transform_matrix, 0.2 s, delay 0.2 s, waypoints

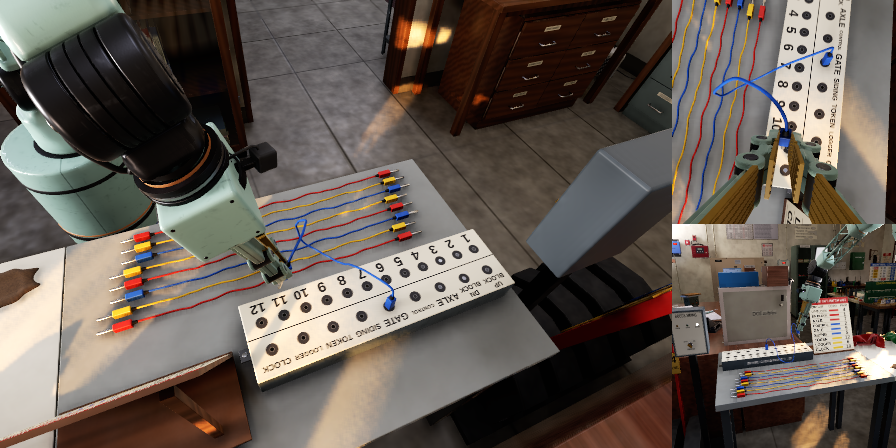R 406 -695 211, 30 0 -95, 1 -100 0, 13. Base. Camera 361 -997 700, 27 56 -79, 93 -38 5
matrix: 0.954 0.009 0.299 0.406 0.009 -1.000 0.001 -0.695 0.299 0.002 -0.954 0.211; gripper: 0.013
base: 0.000 0.000 0.000

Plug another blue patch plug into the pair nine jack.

matrix: 0.840 0.001 0.543 0.446 0.003 -1.000 -0.003 -0.703 0.543 0.004 -0.840 0.206; gripper: 0.000
